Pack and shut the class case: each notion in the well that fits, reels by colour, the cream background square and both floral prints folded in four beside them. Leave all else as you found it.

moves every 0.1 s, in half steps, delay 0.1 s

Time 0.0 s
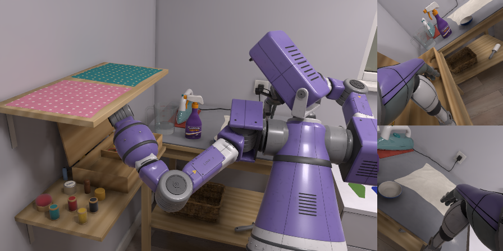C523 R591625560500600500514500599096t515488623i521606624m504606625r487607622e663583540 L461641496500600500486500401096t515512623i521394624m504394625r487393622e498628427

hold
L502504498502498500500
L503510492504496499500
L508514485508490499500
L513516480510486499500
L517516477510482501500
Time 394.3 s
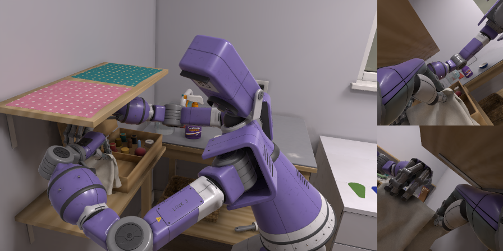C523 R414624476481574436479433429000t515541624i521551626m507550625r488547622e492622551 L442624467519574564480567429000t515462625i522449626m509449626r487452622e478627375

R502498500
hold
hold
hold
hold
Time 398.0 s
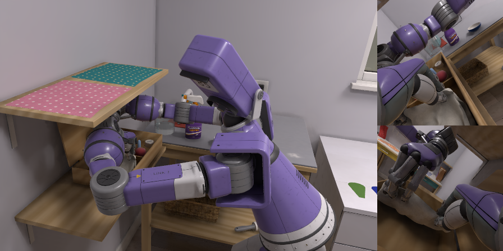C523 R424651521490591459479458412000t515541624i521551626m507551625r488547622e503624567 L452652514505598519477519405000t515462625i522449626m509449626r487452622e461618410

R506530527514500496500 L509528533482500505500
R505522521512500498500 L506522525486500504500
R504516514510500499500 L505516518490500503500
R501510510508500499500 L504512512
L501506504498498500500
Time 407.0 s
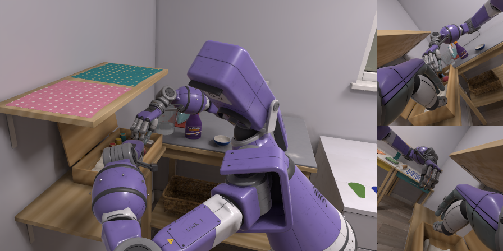C523 R467629502479588457461452422013t515533624i521561625m504560625r488560621e549617570 L469629458499590544501544410012t515467624i521440625m504439626r487439622e486616348

R538474454504510497500 L501474441498488500500
R538474456505512495500 L499472441496486501500
R536474458505512495500 L497472442496484499500
R529476463504512497500e502476502 L499476452498484498500
R522480470504510497500 L501482464498488498500
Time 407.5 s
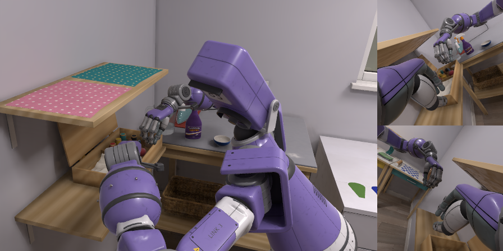C523 R477622490477590463452456424013t515533624i521561625m504560625r488560621e553612572 L468622442494591542513542410012t515467624i521440625m504439626r487439622e499610336

R515484480504506497500 L498486476498492500500
R510490486502504498500 L498490486498494500500
R503496493 L499496494
R502498498 L499498496
hold
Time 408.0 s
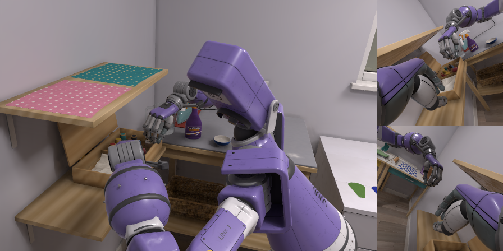C523 R480619486476591466447459426013t515533624i521561625m504560625r488560621e552608572 L468619437492591540519541411012t515467624i521440625m504439626r487439622e505608332

hold
hold
R500494502e500500500 L500492502e500492500
R502482502e498498498 L502482502e498488502
R502470500e493492497 L502468502e499482504
R500460500502500502500e493484495 L500460500e497478505
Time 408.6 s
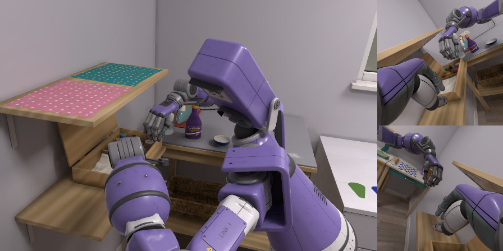C523 R480616486476591466447459426013t515533624i521561625m504560625r488560621e551608572 L469616437491591540518541411012t515467624i521440625m504439626r487439622e505607333

R500448500e491474493 L500448500e495472507
R500442500e491470493 L500442500500500502500e493470507
R500444500e493468493 L500444500e497466507
R500448500e497466494 L502448500e499464506
R502452500e501464494 L502452500e501462504
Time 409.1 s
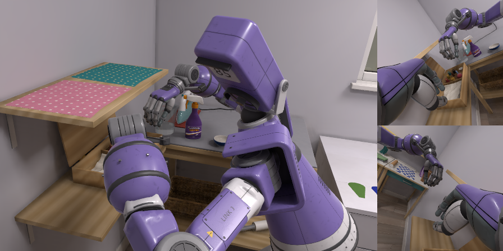C523 R480601486476591467448459425013t515533624i521561625m504560625r488560621e549601570 L469602437491591540518541411012t515467624i521440625m504439626r487439622e503599334

R500454500500500502500e503462493 L500454500e503462504
R500452500e503460493 L500452500e503462506
R502450500e503458492 L502450500500500502500e505460505
R502452500e503460492 L502452500e505460505
R500454500e505462491 L500454500e505462505
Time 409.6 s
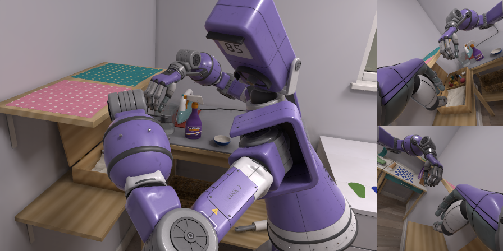C523 R481588486475591467448458425013t515533624i521561625m504560625r488560621e549591568 L469588437490591540518542411012t515467624i521440625m504439626r487439622e504589336

R500460500e507464491 L500460500e507464505
R500460500e508464489 L500460500e509466507
R500458500e508464487 L500458500e509466509
R500458498e508466485 L500458500e510468511
R498468500e510472482 L498468500e512474512
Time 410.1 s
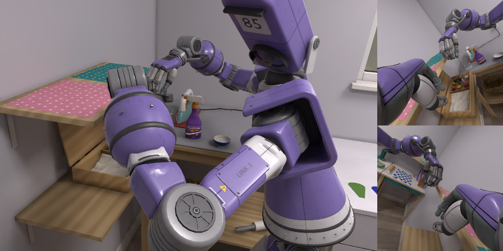C523 R481577486475591467448458425013t515533624i521561625m504560625r488560621e551581565 L469577437490591540518542411012t515467624i521440625m504439626r487439622e506579338

R498482500500500498500e513478480 L498482500500500498500e514480514
R496494501e508494485 L496496501499500496500e508496513
R496504501500500498500e501506490 L496504501e501506510
Le495510505
hold
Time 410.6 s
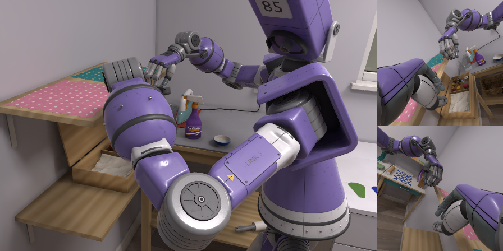C523 R480575486477591466447459425013t515533624i521561625m504560625r488560621e553578561 L468575437492591540519541411012t515467624i521440625m504439626r487439622e508576341

L502496500
hold
R500496500500504500500t500495500i500505500m500505500r500506500 L500494500500498500500t500506500i500494500m500495500r500494500
R500488500500508500500t500489500i500511500m500511500r500510500 L500488500498494500500t500511500i500489500m500489500r500488500
R500478500500512500500t500484500i500516500m500515500r500512500 L500478498498488500500t500516500i500484500m500486500
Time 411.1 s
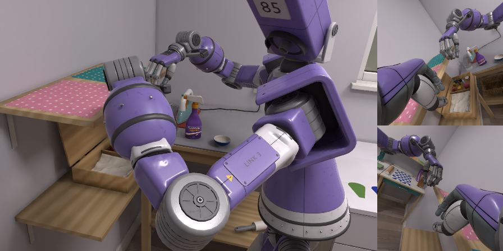C523 R480574486476591467446459426017t515531624i521563625m504563625r488563621e552578561 L468574437491591540520541411018t515470624i521437625m504437625r487436622e507576341

R500470498502518500500t500482500i500517500m500518500r500515500 L499468496498480500500t500518500i500482500m500485500r500487500
R495464497504526497500i500513500r500513500 L495460495498476500500m500487500r500488500
R490460498504530497500r500510500 L491458495498472500500r500489499
R486462498502532498500 L487460496498468498500
R486466498502532498500 L484464498496468499500
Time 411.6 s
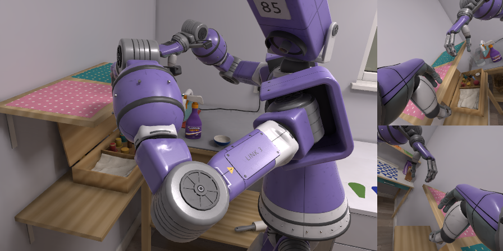C523 R478565486471592474431461439057t515511625i521583625m504583625r488582621e550572561 L466565436484592535538539416057t515489624i521417625m504417626r487417622e506571341

R484468498503532495500 L482470501495470497500
R478470501503532495500 L478472501495470497500
R472472500503534495500 L472476502493468497500
R466474501503534493500 L466476505493468497500
R462476504503532493500 L463478508493470495500
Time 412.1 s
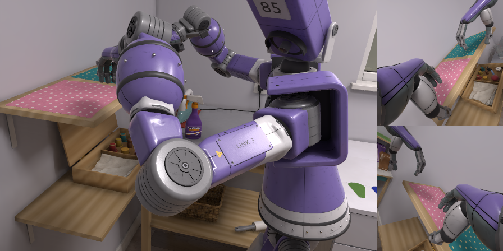C523 R472558487470594486414466462058t515511624i521583625m504583625r488584621e541564557 L460558436478594525562533429058t515490624i521417625m504417625r487416621e500565346

R460480504503532493500 L458480506493470495500
R458484504505532493500 L456484506493470495500
R458488504503532492500 L458486506495470495500
R458492504501530492500 L456490506495470493500
R456496506501530492500 L454496507495470493500
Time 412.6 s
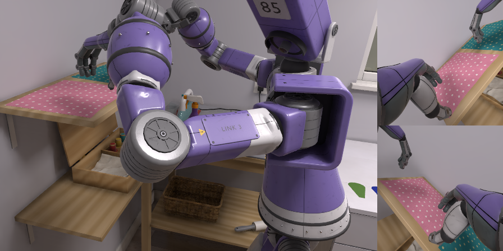C523 R461553488475597496404474488058t515511624i521583625m504583625r488584621e529556549 L449553437479597514581525448058t515490624i521417625m504417625r487416621e492559357

R453498507501532492500 L453498509495470493500
R449498510501532490500 L451498509497470492500
R451498509501528490500 L453498509497472492500
R457498508501524492500 L458500506497476494500
R466500505499518496500 L468500505497482496500
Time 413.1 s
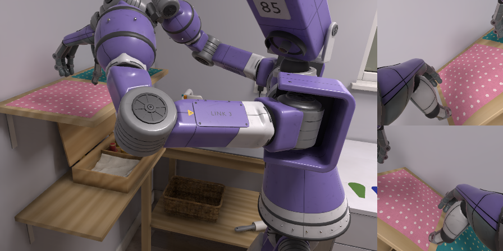C523 R449553491484599502402484515058t515511624i521583625m504583625r488584621e520550538 L436553439485599505594516470058t515490624i521417625m504417625r487416621e486553369

R479500505500512498500e494486485 L478500503498490498500
R488500504500508498500 L488498504500494498500
hold
hold
hold
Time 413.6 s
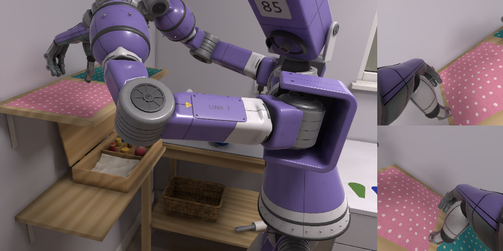C523 R445553492487599503404486523058t515511624i521583625m504583625r488584621e518547534 L432553440487599503596514477058t515490624i521417625m504417625r487416621e485551375

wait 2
R492502503 L492504501
R483506507500498498500 L484508504500498498500
R473512510499498496500 L477512507499498496500
R467516511499498494500 L469516511497498494500
R462524514499498494500 L466524513497498494500
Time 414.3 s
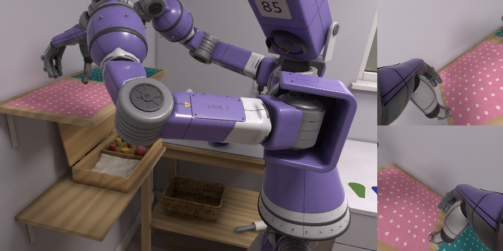C523 R441554493488599502403488522058t515511624i521583625m504583625r488584621e517547533 L429554441488599503597512478058t515490624i521417625m504417625r487416621e485551376

R458530514499498494500 L462530514499498492500
R459534512499498492500 L461534512499498492500
R461536510499498492500 L463538510499500492500
R467542507499498494500 L469542509499500494500
R473542506499500494500 L475544506499500494500e498508512
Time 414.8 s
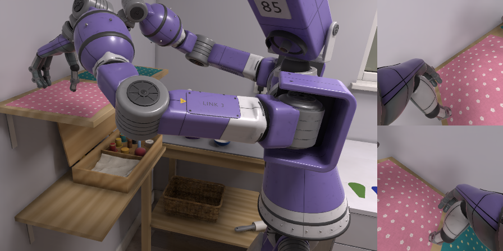C523 R431562496495600501402495521058t515511624i521583625m504583625r488584621e514549528 L420563444495600501598505479058t515490624i521417625m504417625r487416621e483553384

R481538505499500494500 L481538505499500494500e497506508
R488530504 L486530502
R492526503500500498500 L492524501500500498500
R496512503 L498514500
R498506500
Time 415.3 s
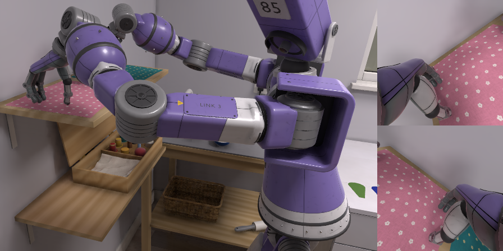C523 R427572498500600500402500520058t515511624i521583625m504583625r488584621e512553525 L415572445500600500598500479058t515490624i521417625m504417625r487416621e482555386

hold
hold
hold
R500504500 L500502500
R500508500 L500506500
R500508500 L500510500
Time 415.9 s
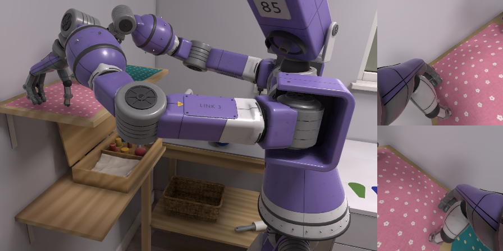C523 R426573498500600500402500520058t515511624i521583625m504583625r488584621e512554525 L415573445500600500598500479058t515490624i521417625m504417625r487416621e482556386

R500506500
R500504500 L500504500
R500504500 L500504500
L500504500
R500504500 L500504500
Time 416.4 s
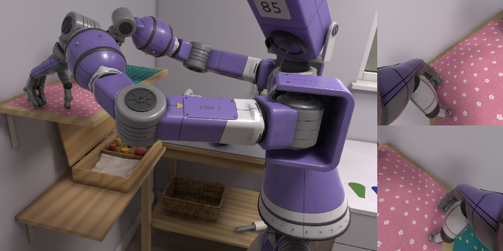C523 R426574498500600500402500521058t515511624i521583625m504583625r488584621e512555526 L415575445500600500598500479058t515490624i521417625m504417625r487416621e482557386

L500506500
hold
hold
R500502500t500506500i500495500m500495500r500495500 Lt500494500i500505500m500505500r500505500
R500504500
Ri500495500m500495500r500495500 L500504500t500494500i500505500r500505500
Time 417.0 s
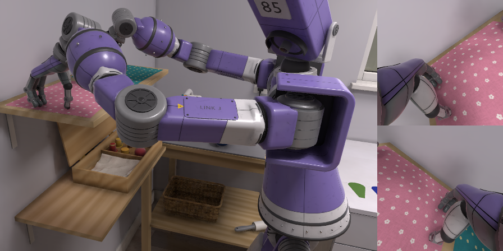C523 R426575498500600500402500520054t515512625i521581625m504581625r488581622e512555526 L415575445499600500598501479054t515488624i521419625m504419625r487418621e482557385

Rt500505500i500495500m500495500r500495500 Lt500495500i500505500m500505500r500505500
Ri500495500m500495500r500495500 L498504500i500505500m500505500r500505500
Rt500504500i500495500m500495500r500495500 Lt500496500i500505500m500505500r500505500
Rt500505500i500496500m500495500r500495500 Lt500496500i500505500m500505500r500505500
Ri500496500m500495500r500495500 Lt500496500i500505500m500505500r500504500
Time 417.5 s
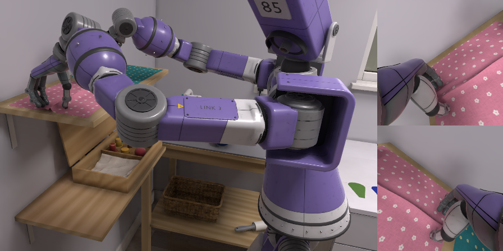C523 R427575498500600500402500520043t515516625i521573625m504574625r488574622e512555526 L415575445500600500598500479042t515482624i521425625m504426625r487426621e482557385

Rt500505500i500496500m500495500r500495500 Lt500496500i500505500m500504500r500504500
R498504500500500500500t501506500i500496500m500495500r500495500 Lt500496500i500505500m500504500r500504500
Ri500496500m500495500r500495500 Lt500496500i501505500m500504500r500504500
Rt501506500i500496500m500495500r500495500 Lt500496500i501505500m500504500r500504500
Rt500507500i500496500m500495500r500495500 Lt500496500i500505500m500505500r500504500
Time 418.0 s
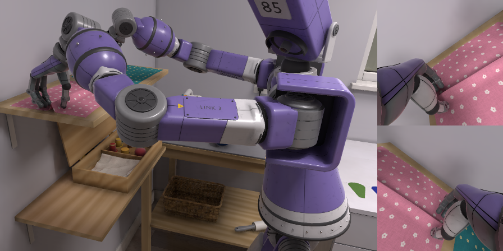C523 R427575498500600500402500520032t515520625i521567625m504566625r488566622e512555526 L415575445500600500598500479030t515478624i521432625m504433625r487432621e482557385

Ri500496500m500495500r500495500 Lt500496500i500505500m500504500r500504500
Rt500507499i500496500m500495500r500495500 Lt500496500i500505500m500505500r500504500
Rt500507499i500496500m500495500r500495500 Lt500495500i500505500m500505500r500504500
Rt500507500i500495500m500495500r500495500 Lt500495500i500505500m500505500r500504500
Ri500495500m500495500r500495500 Lt500495500i500506500m500505500r500504500
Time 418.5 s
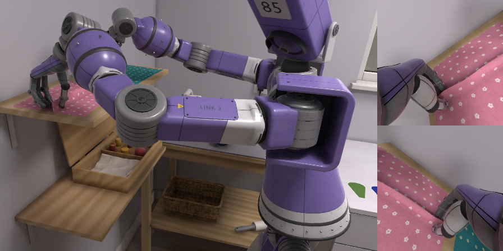C523 R427575498500600500402500520017t515528624i521561625m504558625r488558622e512555526 L415575445500600500598500479018t515472624i521439626m504440625r487438621e482557385

Rt500505500i500495500m500495500r500495500 Lt500495500i500506500m500505500r500504500
Rt500507500i500495500m500495500r500495500 Lt500495500i500506500m500505500r500504500
Rt500507500i500495500m500495500r500495500 Lt500495500i500506500m500505500r500504500
Rt501506500i500495500m500495500r500495500 Lt500495500i500506499m500505500r500504500
Rt501507500i500495500m500495500r500496500 Lt500495500i500507499m500505500r500504500
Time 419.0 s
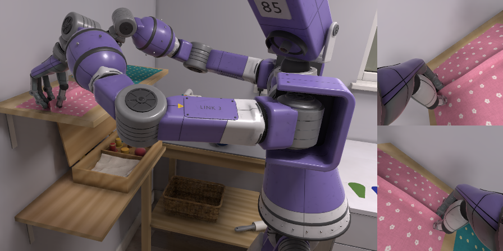C523 R427575497500600500402500520003t514535625i521554626m504551626r488550622e512555526 L415575445500600500598501479003t515465624i521447626m504447625r487444621e482557385

Rt501508499i500494499 Lt500494500m500505500r500505500
Ri500496499m500497499 Lt500494500r500505500
Rt502522492i499489495m501493496 Lt501488496i499507497m500504498r500505500
Rt504535485i498482492m501489494 Lt502473489i498516493m501509495r500504500
Rt505542478i497477489m502486492 Lt505462480i497523489m501513493
